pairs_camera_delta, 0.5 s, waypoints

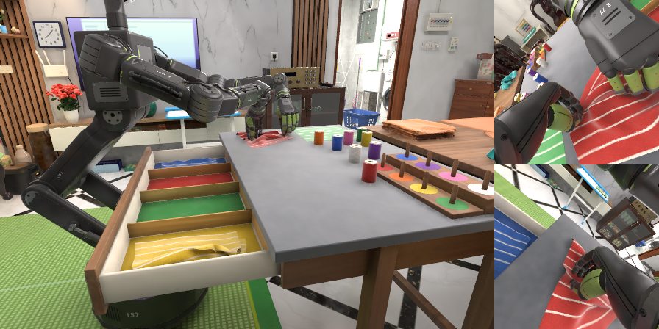R 17 -113 1176, 2 94 34, -19 -33 92, 10, tips 15 37 122, 21 61 123, 4 62 124, -12 61 122, -28 63 109. L 157 -144 1206, 3 94 33, -20 -32 93, 0, tips 16 -43 122, 21 -57 125, 4 -57 124, -13 -53 122, -27 -55 109. Base. Camera 1041, -2 -94 -33

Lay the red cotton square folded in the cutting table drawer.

R: position x=-1 y=+2 z=+4 rotation rx=-0.2 ry=-0.4 rz=+0.0 grip=-8 thumb thumb_x=+1 thumb_y=+6 thumb_z=-1 index index_x=+0 index_y=-2 index_z=+0 middle middle_x=+0 middle_y=-3 middle_z=+1 ring ring_x=+0 ring_y=-2 ring_z=+0 little little_x=+0 little_y=-2 little_z=+0 | L: position x=+0 y=+0 z=+0 rotation rx=-0.2 ry=+0.3 rz=+0.4 grip=+1 thumb thumb_x=+0 thumb_y=-6 thumb_z=-2 index index_x=+0 index_y=+5 index_z=-2 middle middle_x=+0 middle_y=+2 middle_z=-1 ring ring_x=+0 ring_y=-1 ring_z=+0 little little_x=+0 little_y=+0 little_z=+0 | base forward=+0 left=+0 turn_left=+0.0
